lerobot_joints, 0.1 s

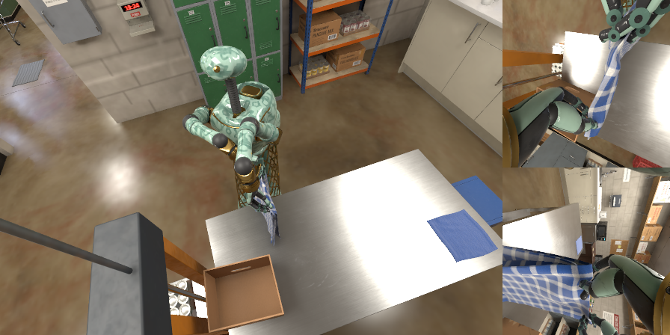R joints 128 -15 89 60 -38 -42 -70, 329 249 330, 50 47 -73, -62 78 8, 0, tips 15 46 101, 18 58 105, 4 31 101. L joints 149 -9 -37 61 14 -76 -97, 423 339 331, -4 80 -59, -42 53 74, 0, tips 13 -33 105, 16 -46 104, 2 -42 107. Torso joints 744. Camera 722 527 1122, -44 -34 -83, -46 88 -11
{"right_j1.pos": 128.4, "right_j2.pos": -14.8, "right_j3.pos": 88.7, "right_j4.pos": 59.9, "right_j5.pos": -38.2, "right_j6.pos": -42.0, "right_j7.pos": -70.5, "right_grip.pos": 0, "right_thumb_x.pos": 14.8, "right_thumb_y.pos": 46.3, "right_thumb_z.pos": 100.7, "right_index_x.pos": 17.7, "right_index_y.pos": 58.3, "right_index_z.pos": 104.6, "right_middle_x.pos": 4.2, "right_middle_y.pos": 30.7, "right_middle_z.pos": 100.9, "left_j1.pos": 148.6, "left_j2.pos": -8.8, "left_j3.pos": -37.3, "left_j4.pos": 60.6, "left_j5.pos": 13.7, "left_j6.pos": -76.4, "left_j7.pos": -96.6, "left_grip.pos": 0, "left_thumb_x.pos": 13.3, "left_thumb_y.pos": -32.5, "left_thumb_z.pos": 105.3, "left_index_x.pos": 16.2, "left_index_y.pos": -46.4, "left_index_z.pos": 103.6, "left_middle_x.pos": 2.4, "left_middle_y.pos": -41.6, "left_middle_z.pos": 106.8, "t1.pos": 744.2}

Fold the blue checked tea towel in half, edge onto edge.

{"right_j1.pos": 129.7, "right_j2.pos": -16.3, "right_j3.pos": 89.4, "right_j4.pos": 57.5, "right_j5.pos": -37.8, "right_j6.pos": -43.4, "right_j7.pos": -70.4, "right_grip.pos": 0, "right_thumb_x.pos": 16.0, "right_thumb_y.pos": 58.4, "right_thumb_z.pos": 93.7, "right_index_x.pos": 17.3, "right_index_y.pos": 47.3, "right_index_z.pos": 101.6, "right_middle_x.pos": 4.9, "right_middle_y.pos": 29.4, "right_middle_z.pos": 99.6, "left_j1.pos": 148.1, "left_j2.pos": -8.9, "left_j3.pos": -38.0, "left_j4.pos": 58.8, "left_j5.pos": 12.3, "left_j6.pos": -78.2, "left_j7.pos": -96.9, "left_grip.pos": 0, "left_thumb_x.pos": 15.7, "left_thumb_y.pos": -60.3, "left_thumb_z.pos": 91.9, "left_index_x.pos": 16.5, "left_index_y.pos": -35.4, "left_index_z.pos": 98.7, "left_middle_x.pos": 4.7, "left_middle_y.pos": -29.1, "left_middle_z.pos": 99.7, "t1.pos": 744.2}
